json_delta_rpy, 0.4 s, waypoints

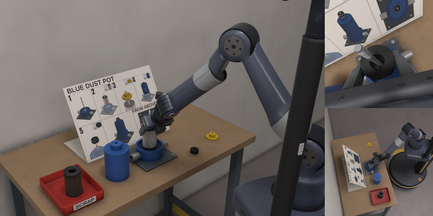R 534 342 116, 64 11 -76, 18 -98 1, 57. Camera -720 712 866, 85 -28 -45, -31 -95 2

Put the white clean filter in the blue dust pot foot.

{"arm": {"position": {"x": 0.1, "y": 0.2, "z": 0.0}, "rotation": {"roll": 0.2, "pitch": -0.1, "yaw": -0.7}, "grip": 0.72}}
